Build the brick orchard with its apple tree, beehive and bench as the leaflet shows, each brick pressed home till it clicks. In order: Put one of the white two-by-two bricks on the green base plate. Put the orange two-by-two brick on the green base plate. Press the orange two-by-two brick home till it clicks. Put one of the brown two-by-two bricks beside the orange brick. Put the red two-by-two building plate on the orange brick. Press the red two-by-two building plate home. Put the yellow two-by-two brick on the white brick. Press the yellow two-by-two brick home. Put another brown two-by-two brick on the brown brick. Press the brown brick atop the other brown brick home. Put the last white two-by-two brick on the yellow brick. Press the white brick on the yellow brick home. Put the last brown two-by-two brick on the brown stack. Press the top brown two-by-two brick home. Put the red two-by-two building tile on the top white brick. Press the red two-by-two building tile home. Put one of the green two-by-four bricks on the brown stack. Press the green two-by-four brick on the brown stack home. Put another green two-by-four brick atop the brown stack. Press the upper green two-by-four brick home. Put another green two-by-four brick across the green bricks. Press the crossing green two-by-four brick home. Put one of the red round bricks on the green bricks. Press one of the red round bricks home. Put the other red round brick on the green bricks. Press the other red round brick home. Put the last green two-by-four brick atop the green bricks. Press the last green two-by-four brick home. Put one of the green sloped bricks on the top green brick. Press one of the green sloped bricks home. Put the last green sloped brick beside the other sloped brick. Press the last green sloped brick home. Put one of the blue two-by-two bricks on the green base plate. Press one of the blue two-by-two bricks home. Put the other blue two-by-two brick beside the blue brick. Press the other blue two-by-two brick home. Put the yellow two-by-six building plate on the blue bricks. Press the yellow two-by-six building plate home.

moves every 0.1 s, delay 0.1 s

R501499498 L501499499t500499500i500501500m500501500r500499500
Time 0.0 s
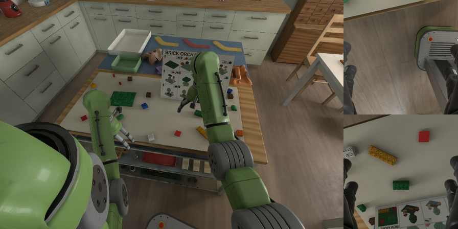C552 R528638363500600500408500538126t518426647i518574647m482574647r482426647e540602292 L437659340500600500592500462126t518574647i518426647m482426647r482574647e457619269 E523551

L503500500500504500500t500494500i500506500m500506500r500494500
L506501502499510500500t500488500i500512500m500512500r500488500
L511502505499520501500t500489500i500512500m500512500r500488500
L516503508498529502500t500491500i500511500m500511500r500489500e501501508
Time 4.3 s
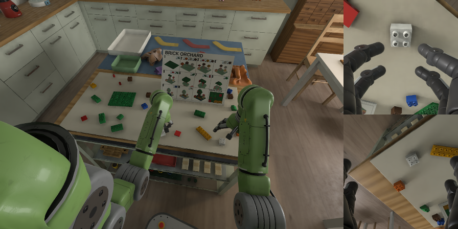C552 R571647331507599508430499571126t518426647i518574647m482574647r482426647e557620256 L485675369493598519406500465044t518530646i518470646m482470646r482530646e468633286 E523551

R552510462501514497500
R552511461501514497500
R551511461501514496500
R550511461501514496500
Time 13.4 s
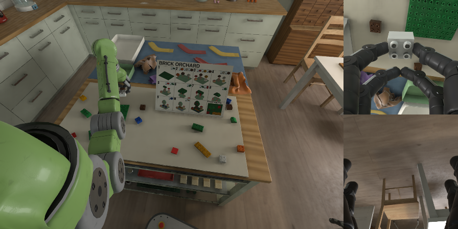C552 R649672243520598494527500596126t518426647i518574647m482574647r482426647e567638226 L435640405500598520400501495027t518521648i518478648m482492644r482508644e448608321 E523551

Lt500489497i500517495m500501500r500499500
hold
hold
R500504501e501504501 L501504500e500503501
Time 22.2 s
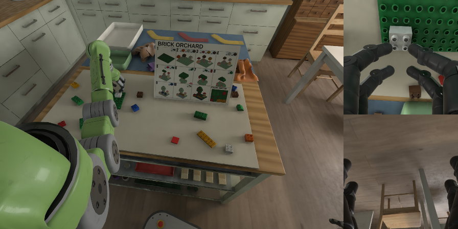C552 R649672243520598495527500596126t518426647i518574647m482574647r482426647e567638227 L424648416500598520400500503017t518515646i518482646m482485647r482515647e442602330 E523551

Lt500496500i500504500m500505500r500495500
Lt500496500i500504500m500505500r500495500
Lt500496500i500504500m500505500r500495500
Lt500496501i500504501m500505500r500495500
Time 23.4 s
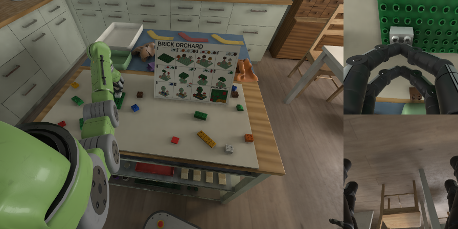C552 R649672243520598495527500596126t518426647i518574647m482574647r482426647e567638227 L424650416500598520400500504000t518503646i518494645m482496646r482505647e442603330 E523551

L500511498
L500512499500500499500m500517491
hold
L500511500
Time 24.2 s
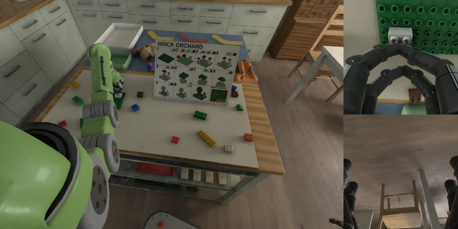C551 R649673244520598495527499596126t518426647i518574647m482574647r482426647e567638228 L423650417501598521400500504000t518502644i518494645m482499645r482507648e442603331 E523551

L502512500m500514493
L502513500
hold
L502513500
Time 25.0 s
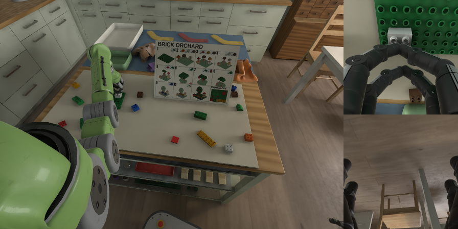C551 R649672244520598495527499596126t518426647i518574647m482574647r482426647e567638228 L423650416501598520400500505000t518502644i518494646m482499645r482507648e442603331 E523551

L501492501
L500489500m500513493
L500490498t500498498i500509495m500506496r500488493
Lt500510500i500496498m500491500r500503497
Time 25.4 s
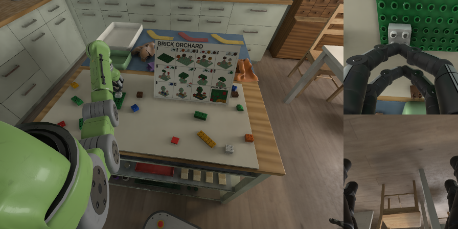C552 R649672243520598495527500596126t518426647i518574647m482574647r482426647e567638227 L424647415501598520400500504000t518503645i518493647m482498645r482507648e442602329 E523551

Lt500517502i500487500m500482502r500512499
Lt500516502i500487501m500483502r500513500
hold
Lr500505500
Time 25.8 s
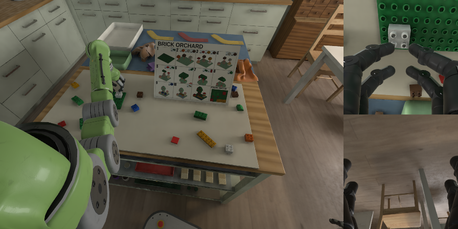C552 R649672243520598495527500596126t518426647i518574647m482574647r482426647e567638227 L424647416501598520400500504023t518520647i518481647m482481647r482519647e442602330 E523551

Li500498500
Lm500499500
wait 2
L501499498500501500500
L503499497500502500500t500496500i500503500m500503500r500497500
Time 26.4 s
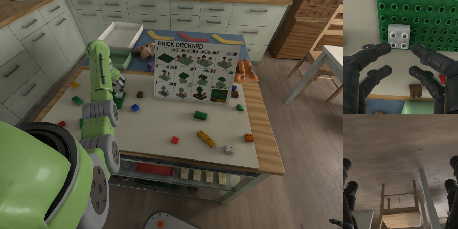C552 R649672243520598495527500596126t518426647i518574647m482574647r482426647e567638227 L424647416501598520400500505026t518521647i518479647m482479647r482521647e442602330 E523551

Lt500496499i500505499m500504499r500495499
Lt500493498i500510497m500510497r500490497
L500499499t500498500i500502500m500502500r500498500
Lt500496499i500505499m500505499r500495499
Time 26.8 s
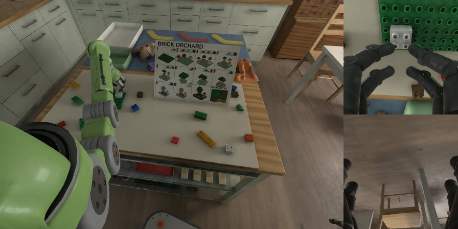C552 R649672243520598495527500596126t518426647i518574647m482574647r482426647e567638227 L424647415501598520400500506013t518515646i518486645m482486645r482514645e442602329 E523551

Lt500500501i500499502m500499502r500501502
Lt500497501i500503501m500503501r500497501
Lt500497501i500503501m500503501r500497501
Lt500495500i500505500m500505500r500495500
Lt500495500i500505500m500505500r500495500
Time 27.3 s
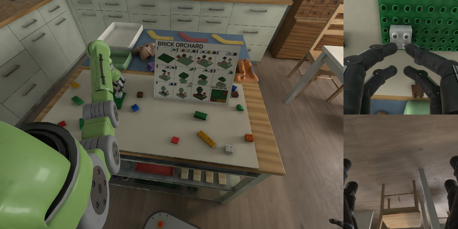C552 R649672243520598495527500596126t518426647i518574647m482574647r482426647e567638227 L424647415501598520400500506006t518511647i518489647m482489647r482511647e442602329 E523551

Lt500495500i500505500m500505500r500495500
Lt500495500i500505500m500505500r500495500
Lt500497499i500504498m500504498r500496498
L500502499t500493497i500511495m500511495r500489495
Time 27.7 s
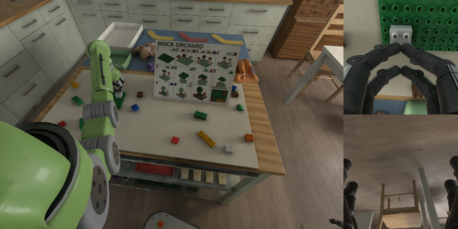C552 R649672243520598495527500596126t518426647i518574647m482574647r482426647e567638227 L424647415501598520400500506000t518507647i518493647m482493647r482507647e442602329 E523551

L500504499t500489495i500517492m500517492r500483492
L500506499t500488495i500518492m500517492r500483492
L500507499t500488494i500517492
L500509498
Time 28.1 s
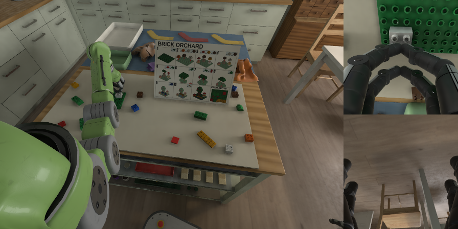C552 R649672243520598495527500596126t518426647i518574647m482574647r482426647e567638227 L424649416501598520400500506000t518505646i518495647m482494646r482505646e442603329 E523551

L500512498
L501516498500500499500
L501519499
Lt501490496
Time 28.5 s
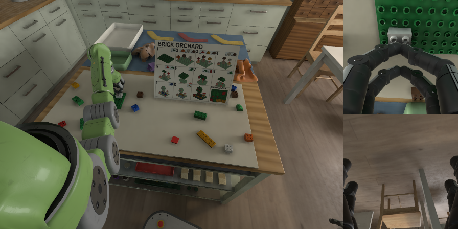C551 R649673244520598495527499596126t518426647i518574647m482574647r482426647e567639229 L424650417501598522400499506000t518504645i518494647m482494646r482505646e442604331 E523551

hold
hold
L502507499
L502497498
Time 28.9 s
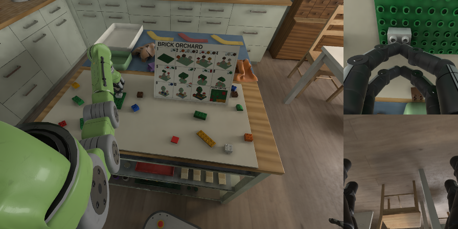C551 R649673244520598495527499596126t518426647i518574647m482574647r482426647e567638228 L424650417501598521400500506000t518505646i518494647m482494646r482505646e442603331 E523551

L501492499
L503487498i500516492
L512481492t500498497i500507495m500507495r500493495
L525480486t500513500i500489500m500489500r500511500
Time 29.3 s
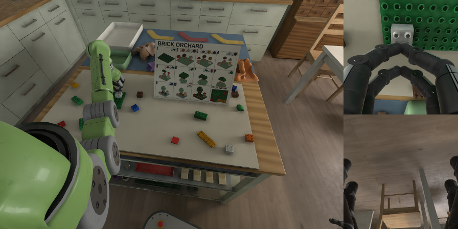C552 R649672243520598495527500596126t518426647i518574647m482574647r482426647e567638226 L427645414502598521400500506000t518506646i518495646m482494646r482505646e443603328 E523551

L540484482500501500500t500518500i500477500m500477500r500523500
L551490478t500521501i500476501m500477501r500523501
L557495476499501500500t500514501m500484501
L559497475e528514483
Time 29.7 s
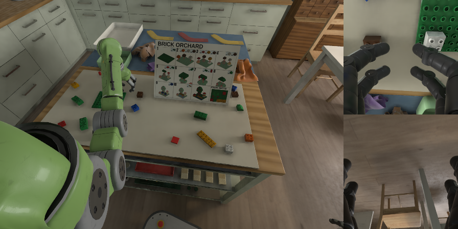C552 R649672243520598495527500596126t518426647i518574647m482574647r482426647e567638227 L446640406501598522400500507039t518527647i518473646m482473646r482527646e453608322 E523551

L559497475499501499500e527512484
L559498474499501499500t500501500
L559499474
L559500474499501500500
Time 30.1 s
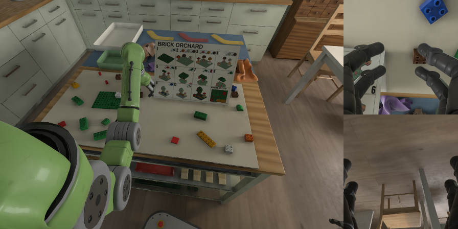C552 R649673243520598495527500596126t518426647i518574647m482574647r482426647e567638227 L471640396502598522400500508044t518530647i518470646m482470647r482530646e464613314 E523551

L559500475499502500500
L559500475
L559500475499501499500
L559500474499501499500
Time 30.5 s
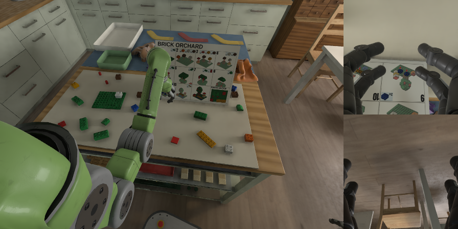C552 R649673243520598495527500596126t518426647i518574647m482574647r482426647e567638227 L493640387501598521400499510044t518530647i518470646m482470647r482530646e472614309 E523551

L558501474e524500489
L558501475e524500491
L558500475500501499500e525498493
L558500475500502499500e525495493
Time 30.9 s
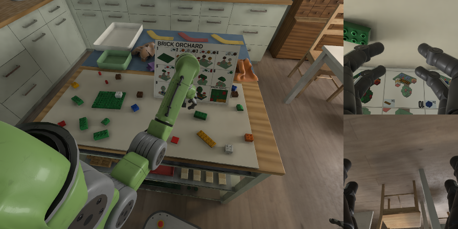C552 R649672244520598495527500596126t518426647i518574647m482574647r482426647e567638227 L521640376502598521401500511044t518530647i518470646m482470647r482530646e484613303 E523551

L557502475e526495494
L557501475e528493494
L557501475500501499500e529492495
L557501475e529490496
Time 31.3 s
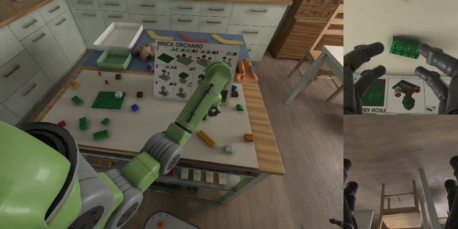C552 R649672244520598495527500596126t518426647i518574647m482574647r482426647e567638227 L546640365502598521401500512044t518530647i518470646m482470647r482530646e496610300 E523551

L557502475500502499500e530489496
Re501499500 L557502475e533488496
L557503475500501499500e533486496
Re501499500 L555504476500501499500e534484496
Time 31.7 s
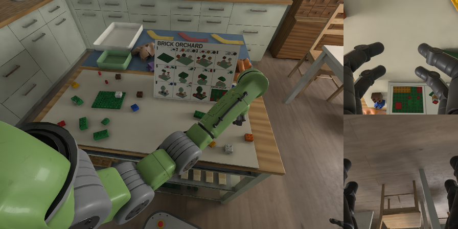C552 R648672244520598495527500596126t518426647i518574647m482574647r482426647e566638227 L570642355502598520401499514044t518530647i518470646m482470647r482530646e510604298 E523551

L551506478
L544508480
L530508486
L517506492500501499500
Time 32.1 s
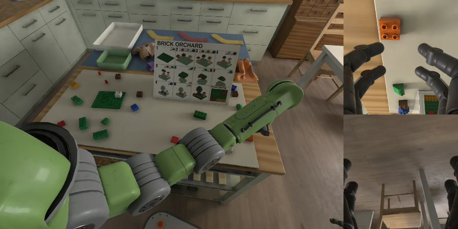C552 R648672244520598495527500596126t518426647i518574647m482574647r482426647e566638227 L588644347502598520401499514044t518530647i518470646m482470647r482530646e519598297 E523551

L506503497
L500501500
hold
hold
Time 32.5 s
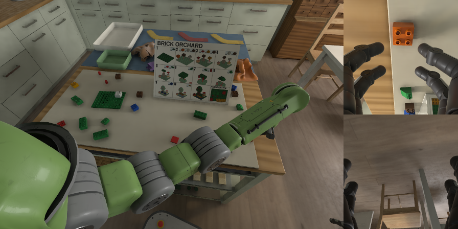C552 R648672244520598495527500596126t518426647i518574647m482574647r482426647e566638227 L591646346503598520401500515044t518530647i518470646m482470647r482530646e523596296 E523551

hold
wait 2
L497499500
hold
hold
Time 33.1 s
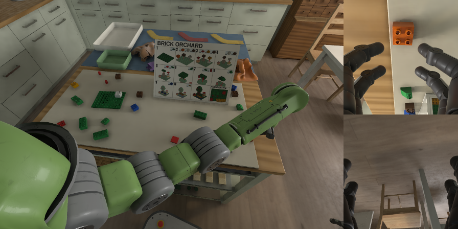C552 R648672244520598495527500596126t518426647i518574647m482574647r482426647e566638227 L591646346503598520401500515044t518530647i518470646m482470647r482530646e522596296 E523551

hold
L498505498
L497510498
L497516498
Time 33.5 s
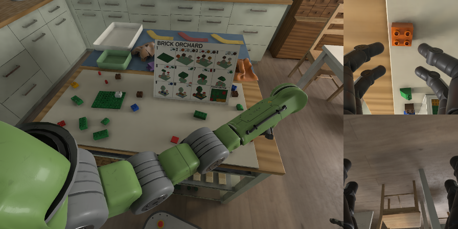C552 R648672244520598495527500596126t518426647i518574647m482574647r482426647e566638227 L590648346503598520401500515044t518530647i518470646m482470647r482530646e522597296 E523551

L498517499501500499500
L498514499
L498509499
L498504499
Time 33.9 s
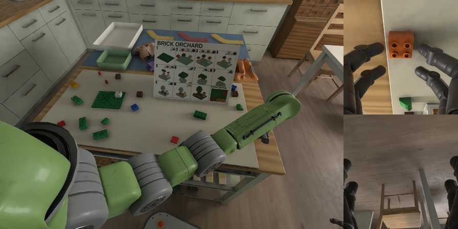C552 R648672244520598495527500596126t518426647i518574647m482574647r482426647e566638227 L590654346503598521401500515044t518530647i518470646m482470647r482530646e521600295 E523551

hold
hold
L499499500t500496500i500502500m500503500r500498500
Lt500491500i500508500m500508500r500492500
Lt500487500i500512500m500512500r500489500
